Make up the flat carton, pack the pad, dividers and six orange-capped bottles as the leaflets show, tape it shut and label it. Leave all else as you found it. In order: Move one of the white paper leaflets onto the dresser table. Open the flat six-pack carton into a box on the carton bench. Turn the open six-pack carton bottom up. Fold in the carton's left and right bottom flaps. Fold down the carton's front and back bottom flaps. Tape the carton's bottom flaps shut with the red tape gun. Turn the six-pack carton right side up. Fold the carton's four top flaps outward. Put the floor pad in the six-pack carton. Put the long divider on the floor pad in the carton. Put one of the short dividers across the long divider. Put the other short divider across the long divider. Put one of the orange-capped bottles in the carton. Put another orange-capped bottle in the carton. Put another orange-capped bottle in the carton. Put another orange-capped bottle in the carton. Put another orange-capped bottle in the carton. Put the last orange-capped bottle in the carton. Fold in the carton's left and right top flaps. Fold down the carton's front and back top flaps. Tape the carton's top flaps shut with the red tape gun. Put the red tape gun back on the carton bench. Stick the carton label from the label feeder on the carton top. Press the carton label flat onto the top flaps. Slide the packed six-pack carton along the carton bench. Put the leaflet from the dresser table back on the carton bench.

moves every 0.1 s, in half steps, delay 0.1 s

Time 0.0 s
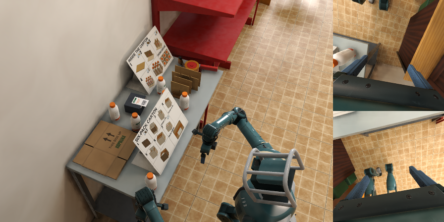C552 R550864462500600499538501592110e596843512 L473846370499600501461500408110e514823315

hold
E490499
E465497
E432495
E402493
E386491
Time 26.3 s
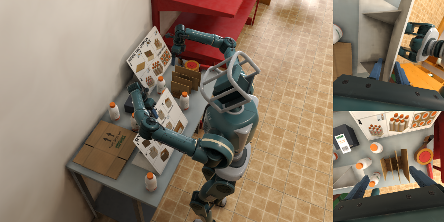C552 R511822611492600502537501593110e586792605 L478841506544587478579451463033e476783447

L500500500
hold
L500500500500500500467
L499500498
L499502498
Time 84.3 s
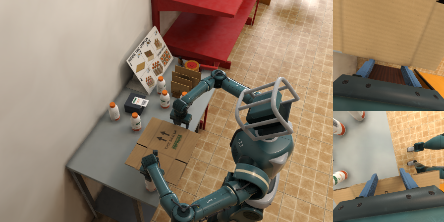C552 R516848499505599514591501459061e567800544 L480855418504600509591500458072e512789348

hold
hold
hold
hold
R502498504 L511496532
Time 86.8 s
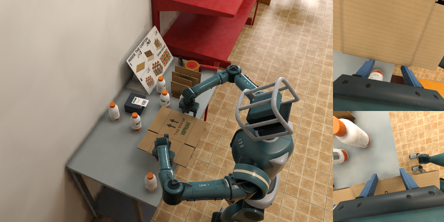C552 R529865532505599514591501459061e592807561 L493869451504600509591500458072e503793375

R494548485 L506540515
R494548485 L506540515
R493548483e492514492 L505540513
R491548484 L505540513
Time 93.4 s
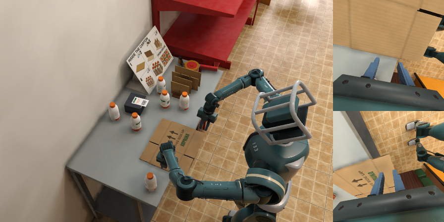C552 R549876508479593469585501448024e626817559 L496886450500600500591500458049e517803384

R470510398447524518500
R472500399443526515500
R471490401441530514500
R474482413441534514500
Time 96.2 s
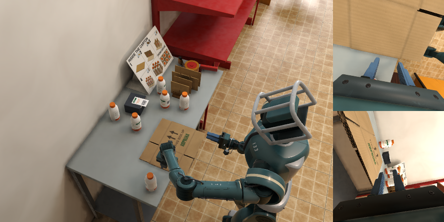C552 R556878503409501542499400500024e657858532 L496886450500600500591500458049e517803384

hold
R499504498e498492494 L502500506
R495522489 L510502528
R491540480 L517502551
R489550479 L524504562
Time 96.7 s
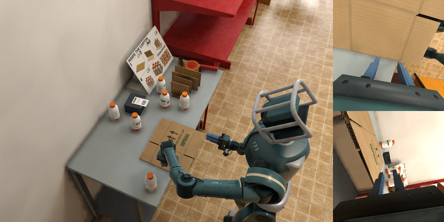C552 R556882501409501542499400500024e656859528 L498886455500600500591500458049e518803389

R489550479 L527500563
R491550478 L527502563
R491550478 L523500564
R489550479 L523502564498500501500
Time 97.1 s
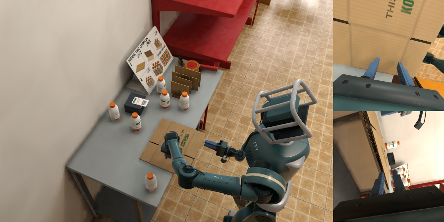C552 R553893496409501542499400499024e652864522 L503886469500600500591500458049e520805401

R490548481 L523502564
R489540483 L524502562
R487532486 L522504556
R487526486 L515518539
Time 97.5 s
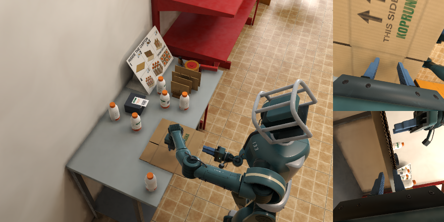C552 R551902492409501542499400499024e649868516 L508887482500600499591500458049e526808414

R487522486 L508528518
R492514491 L502520504
hold
L500500500
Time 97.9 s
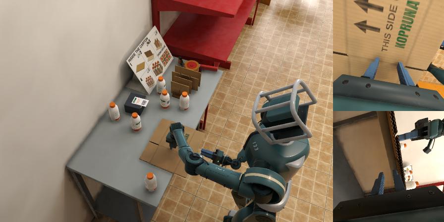C552 R549905490409501542499400500024e647869513 L509891484500600499591500458049e528810417

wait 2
L500502500
L499506498
L499508498
L499506498
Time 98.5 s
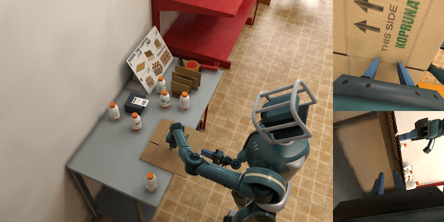C552 R549905490409501542499400500024e647869513 L509892484500600499591500458049e528811417

L500504500
L500506500
L500506500
L498506501
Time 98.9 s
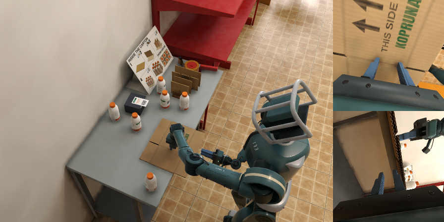C552 R549905491409501542499400500024e647869514 L509893484500600499591500458049e528812417

R500500500498500501500 L500506500
R500500500500500500500 L500500500
hold
hold
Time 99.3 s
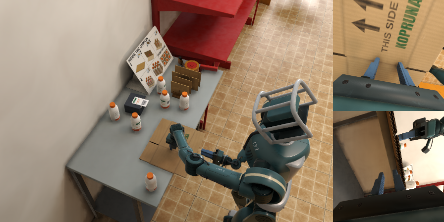C552 R549905491409501542499400500024e647869513 L509893484500600499591500458049e528812417

R500500500
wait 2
R481500506
R464498513
R457498516
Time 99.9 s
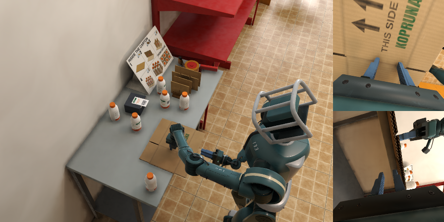C552 R547905491409501542499400499024e644869513 L509893484500600499591500458049e528812417

R460500513
R460498513
R462498512
R475498508
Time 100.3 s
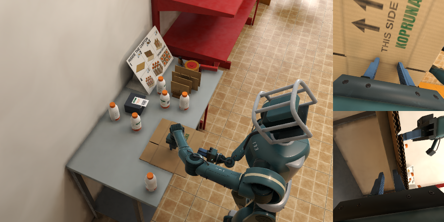C552 R538904494409501542499400500024e639870513 L509893484500600499591500458049e528812417

hold
hold
hold
hold
R502496499498500501500
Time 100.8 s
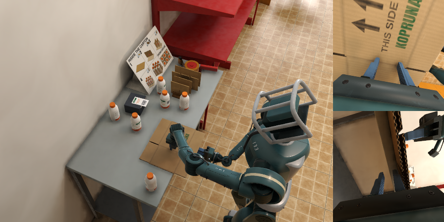C552 R536904495409501542499400500024e638870513 L509893484500600499591500458049e528812417

R502494499
R502492499
R502492499
R502492499
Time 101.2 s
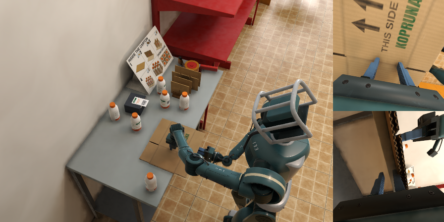C552 R536903495409501542499400500024e639869513 L509893484500600499591500458050e528812417

R502490499
R502488499
R502488499 L498502501501500502500
R502490499
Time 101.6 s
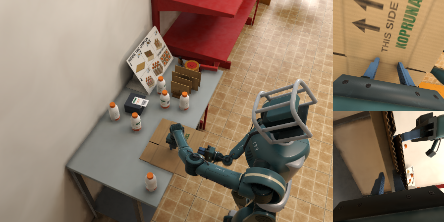C552 R537901495409501542499400500023e640869514 L509892484500600499591500458050e528811417

R500490500
R500490500
R502490499
R502490499
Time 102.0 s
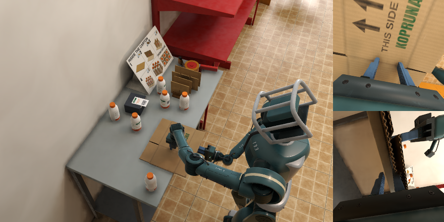C552 R537899495409501542499400500022e640869514 L509892484500600499591500458050e528811417

R502490499
hold
hold
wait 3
R502494499
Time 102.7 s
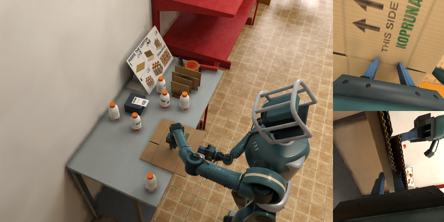C552 R537899495409502542498400500022e641869515 L509892484500600499591499458050e528811417

R504492498 L497512499
R504490498
R502488499 L497514497
R502486499
R502486499 L497516497
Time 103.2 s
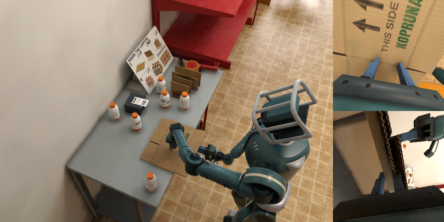C552 R537898495409502542498400500021e641869515 L509892484501600499591499458050e528811417

R501486497 L497518497
R501484497 L495520498
R501484497 L495522498
R501482497
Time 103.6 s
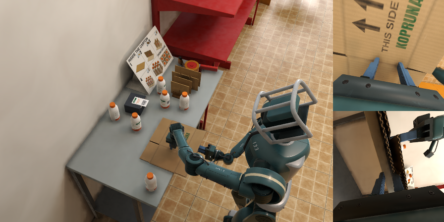C552 R537897495409503542497400500020e641869515 L509891484501600499591499458051e528811417

L497524499
R500502500500500500500 L500500500500500500500
hold
L498506501
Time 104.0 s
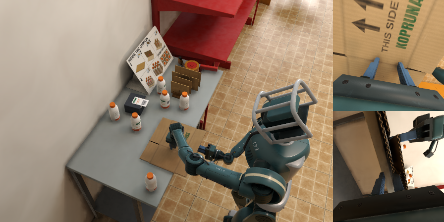C552 R537897495409504542496400501023e642869515 L509890484503600499591497458049e528811417

R500498500
hold
hold
L498508501
L498512501
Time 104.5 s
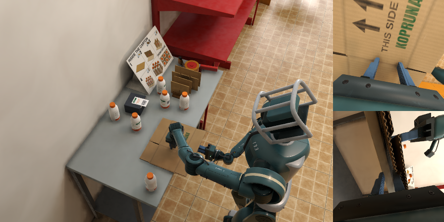C552 R537897495409503542496400501023e642869515 L509891484502600499591497458050e528811417

L498514501502500504500
L497514499
L497516499500498504500
L499518498500498504500
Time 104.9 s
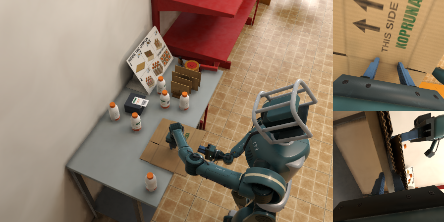C552 R537898495409504542496400501022e641869515 L509891484502600499591498458050e528811417

L499520498
L497522499502500504500
L497524499
L497524499501500506500
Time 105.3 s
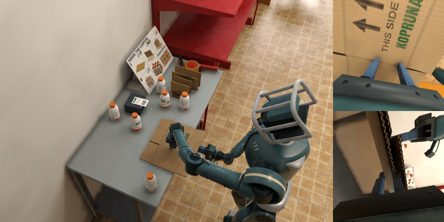C552 R537898495409505542495400501021e641869515 L509892484501600499591499458051e528811417

hold
hold
hold
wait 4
R501492497501500506500
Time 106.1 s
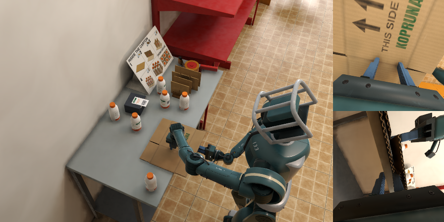C552 R537898495409505542495400501021e641869515 L509892484501600499591499458050e528811418

R503494497501500508500
R502496495501500508500
R504498494501498508500
R506496493 L496520500
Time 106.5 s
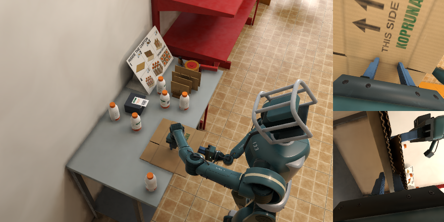C552 R537899494409502542498400500021e641869514 L509892484500600499591499458051e528812417

R510494493502500504500
R512492493502500504500
R513490490
R511490491
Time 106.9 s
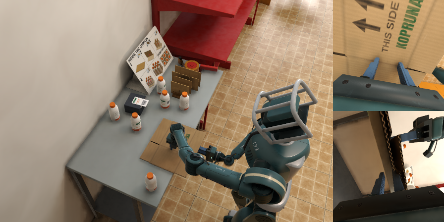C552 R539899494409501542499400500021e642869514 L509893484500600499590499457051e528812417

R512490493
R514490492
R514490492
R510486493
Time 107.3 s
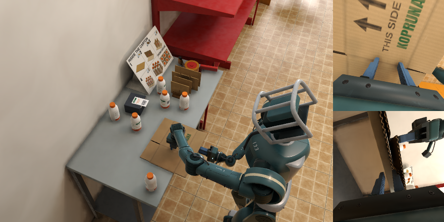C552 R541899493409502542498400500021e643869514 L510893484501600499590499457051e528812417

R508484494
R507482495
R505482496
hold
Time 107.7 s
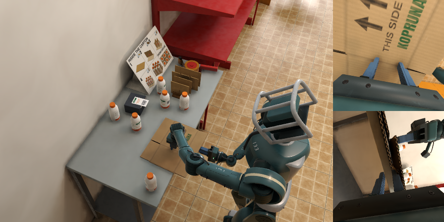C552 R541898492409502542498400501020e644869514 L510892484501600498590498457052e528812417

hold
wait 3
R503492497
R503496497
R503500497
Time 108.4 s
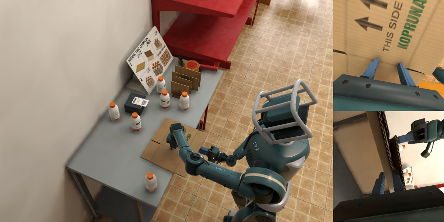C552 R541898492409502542498400501021e644869514 L510892484501600498590498457052e528812418

R503502497
R503504497 L490518502
R503506497
R504508498 L493514499502498504500
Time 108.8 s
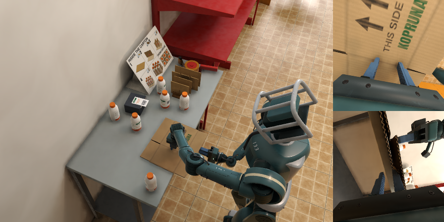C552 R541900492409501542499400500022e643869513 L509893484500600499591500458050e528812418

R504510498
R504512498
R502512499 L495510498
hold
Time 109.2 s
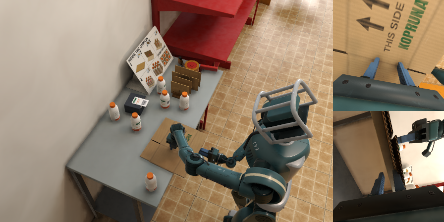C552 R542902492409500542500400500024e643870513 L509893484499600500591500458050e528812417

R500506500
R500504500
hold
hold
Re489496511
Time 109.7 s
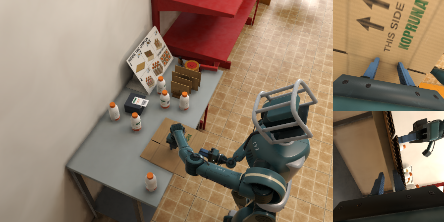C552 R542902492409499542501400500024e643870512 L509893484499600500591500458050e528812417

Re480494519
Re476492521
R507500495
R517500489
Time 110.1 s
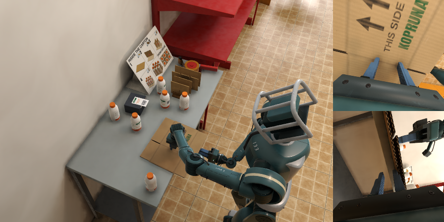C552 R542902492409499542501400500024e639869516 L509893484499600500591500458050e528812417

R523502484499500498500
R525502483
R525500483499500498500e511500500
R525502483e502498506
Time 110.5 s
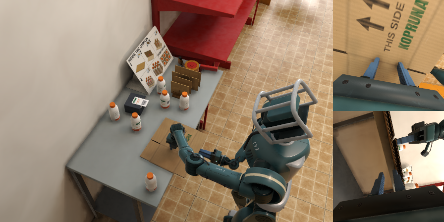C552 R547902488409500542500400500024e642869515 L509893484499600500591500458050e528812417

R516498480501500497500e489498505
R501490476e477500503
R493484473
R491484473e478502494
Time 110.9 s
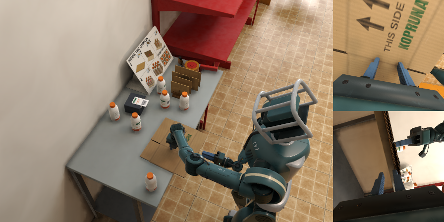C552 R550901484409501542498400500024e639869515 L509893484499600500591500458050e528812417

R494484475e472500496
R492484475
R494490481
hold
